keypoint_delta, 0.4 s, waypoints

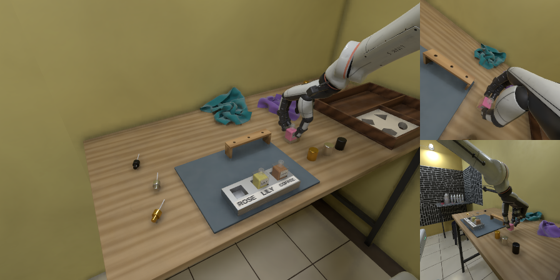R 266 458 701, 0 100 0, -46 0 89, 29, tips 21 41 176, 34 92 178, 9 92 178, -14 61 79, -31 59 72. Camera 513, -2 58 82, 100 3 0

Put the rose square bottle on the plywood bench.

R500503500493500512506500488t501510497i499494498m500495498r500500500l501500500
